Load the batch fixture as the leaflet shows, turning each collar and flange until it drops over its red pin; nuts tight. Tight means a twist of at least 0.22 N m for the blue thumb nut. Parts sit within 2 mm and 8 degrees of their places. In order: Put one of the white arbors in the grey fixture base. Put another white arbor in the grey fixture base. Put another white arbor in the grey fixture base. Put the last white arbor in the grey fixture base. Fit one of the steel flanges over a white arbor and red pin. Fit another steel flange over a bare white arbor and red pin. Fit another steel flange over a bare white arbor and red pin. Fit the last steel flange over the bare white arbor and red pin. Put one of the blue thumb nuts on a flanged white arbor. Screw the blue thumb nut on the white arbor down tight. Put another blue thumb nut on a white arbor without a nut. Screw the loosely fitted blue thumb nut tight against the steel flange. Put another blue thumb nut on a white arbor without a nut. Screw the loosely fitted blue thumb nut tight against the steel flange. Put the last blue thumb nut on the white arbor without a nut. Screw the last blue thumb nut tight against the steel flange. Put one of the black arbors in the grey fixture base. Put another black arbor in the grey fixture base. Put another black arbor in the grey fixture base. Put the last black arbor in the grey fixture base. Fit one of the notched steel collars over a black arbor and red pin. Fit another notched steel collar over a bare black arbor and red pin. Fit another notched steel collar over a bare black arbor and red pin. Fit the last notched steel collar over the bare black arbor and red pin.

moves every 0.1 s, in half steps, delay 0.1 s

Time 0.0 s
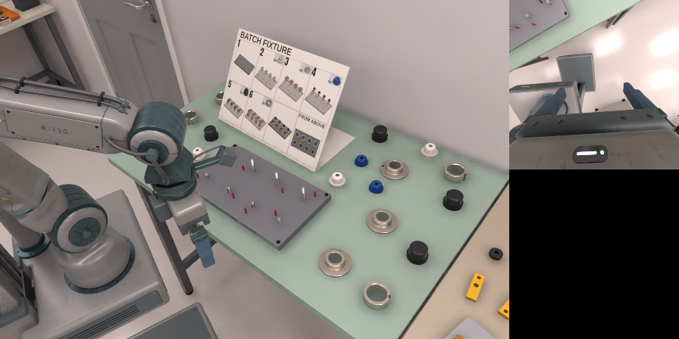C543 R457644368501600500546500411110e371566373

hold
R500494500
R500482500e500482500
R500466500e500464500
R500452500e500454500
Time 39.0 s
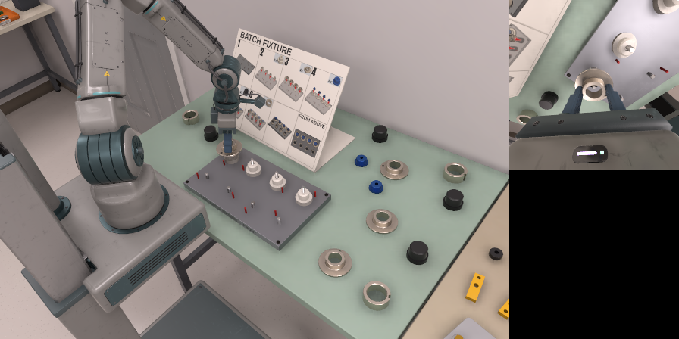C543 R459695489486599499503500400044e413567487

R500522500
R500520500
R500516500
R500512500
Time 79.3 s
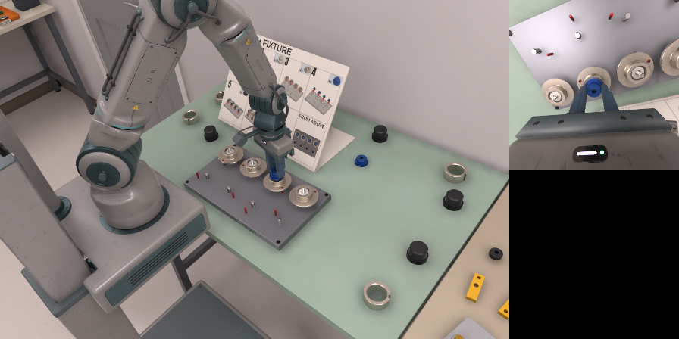C543 R493695457500600500470500595028e463559427

R500500500500620500500
R500500500500622500500
R500500500500622500500
R501500502500622500500
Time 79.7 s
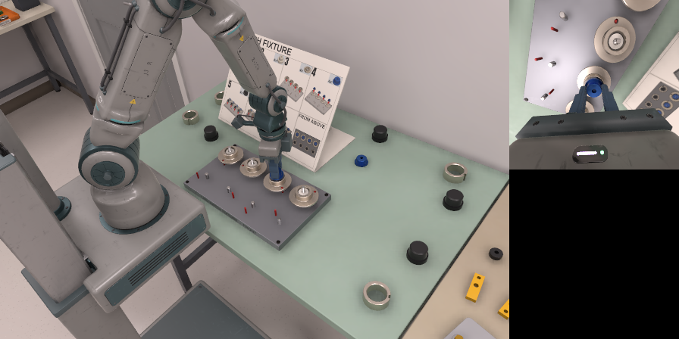C543 R493695457500600500555500584028e460557434

R501500502500622500500
R501500502499622498500
R501500502498622501500
R501500502500622500500
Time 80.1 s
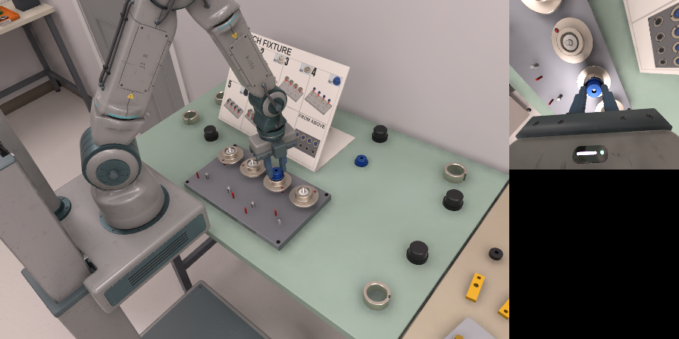C543 R492695457500600500598500521028e457557441

R501500502500622500500
R501500504500622500500
R501500504499622498500
R503500503500622500500
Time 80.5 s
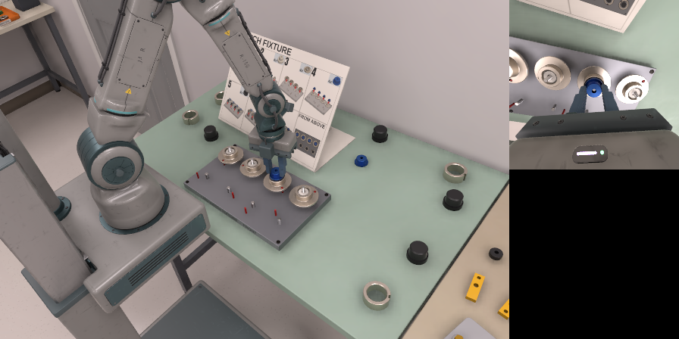C543 R492695457500600500578499437028e454557448

R502500501500624500500e481506543
R502500501499624498500
R502500501499622498500
R502500501499622498500
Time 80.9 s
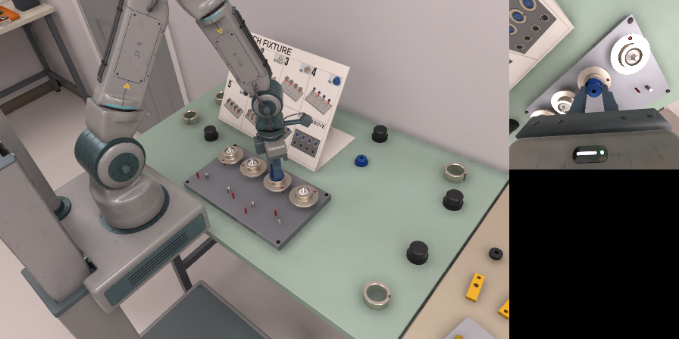C543 R492695457500600500499500400028e450559457

R502500501498622501500
R502500501498622501500
R502500501498622499500
R502500499498622499500
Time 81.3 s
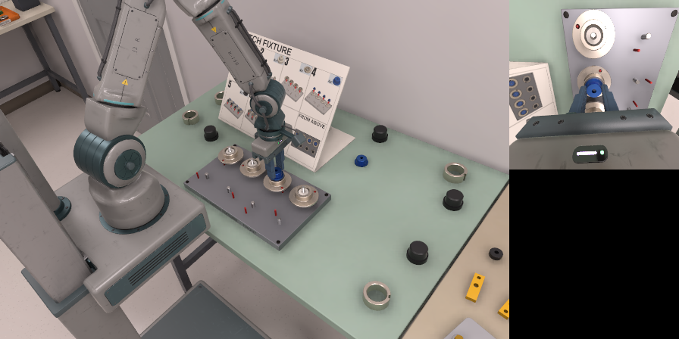C543 R492695458500600500422500438028e446561466

R502500499500622500500
R502500499500622500500
R502500499498622501500
R502500499498624501500e477530555
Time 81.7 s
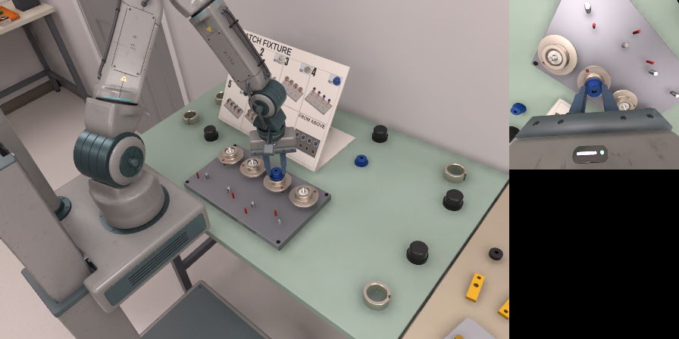C543 R492695458500600500405500533028e442565475

R502500499498624501500
R502500499500622500500
R500500500500622500500
R500500500498596501500
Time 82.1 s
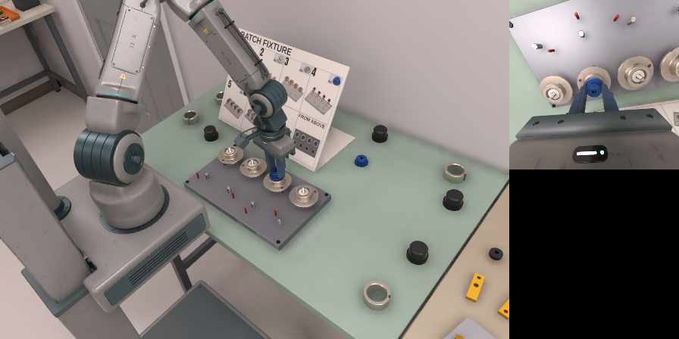C543 R493695458500600500465500594028e438572485

R500500500498548501500
hold
hold
R500500500499500498513
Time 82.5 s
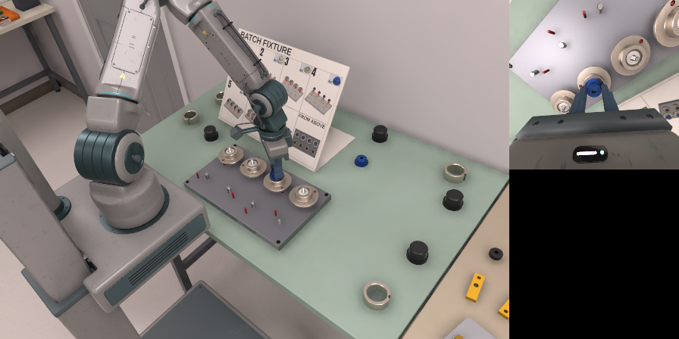C543 R493695457500600500476500597028e438574487

hold
hold
hold
R499500498501490502500
